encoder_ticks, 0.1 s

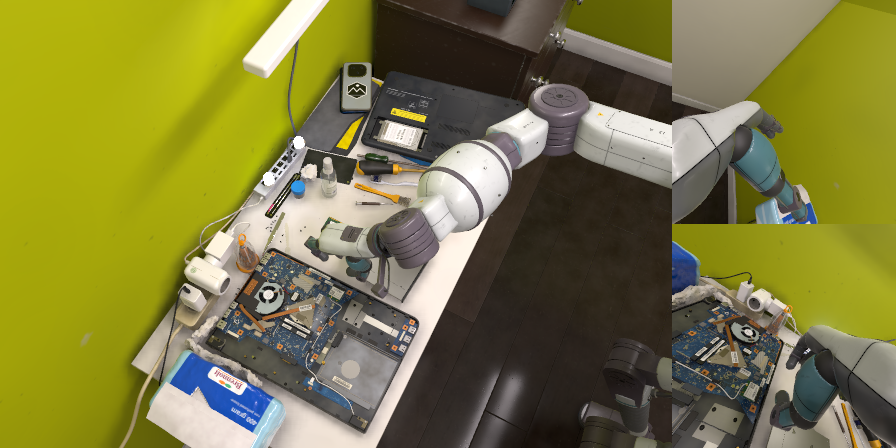R joints 111 14 -78 93 35 -88 75, 830 142 820, 9 0 -100, 100 -2 9, 25, tips 24 27 134, 25 90 136, 8 54 93. L joints 45 30 42 132 26 -79 93, 630 606 1034, 95 -22 -22, -20 -97 12, 119, tips 21 13 152, 30 -130 154, 6 -130 154. Torso joints 280. Camera 554 599 1948, 25 -42 -87, -88 -48 -2
3316,2209,1156,3106,2447,1046,2902,25,24,27,134,25,90,136,8,54,93,2555,2386,2526,3550,2347,1147,3107,119,21,13,152,30,-130,154,6,-130,154,280

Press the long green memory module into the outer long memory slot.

3317,2267,1156,3126,2433,1089,2880,37,21,18,143,23,97,144,8,54,94,2556,2387,2527,3550,2347,1147,3107,119,21,13,152,30,-130,154,6,-130,154,280
